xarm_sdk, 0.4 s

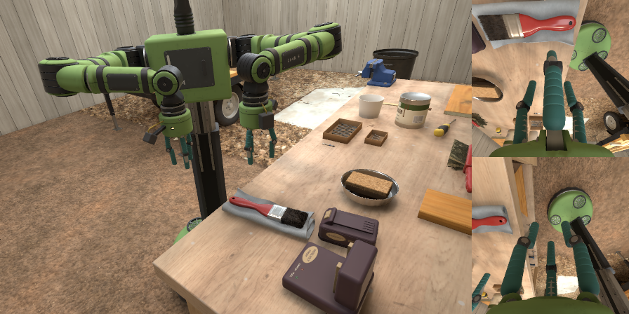R 417 -39 132, 0 0 -100, -15 -99 0, 43. L 467 169 151, 1 0 -100, -20 -98 0, 61. Camera 1127 65 529, -87 6 -50, 11 99 -8
right.set_servo_cartesian([416.9, -38.6, 131.8, -179.9, -0.1, -8.8])
right.set_gripper_position(358)
left.set_servo_cartesian([466.9, 168.7, 150.6, -179.8, -0.5, -11.4])
left.set_gripper_position(511)

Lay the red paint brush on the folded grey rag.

right.set_servo_cartesian([417.0, -38.8, 131.8, -179.9, -0.1, -8.8])
left.set_servo_cartesian([458.7, 176.2, 158.6, -179.8, -0.1, -11.3])
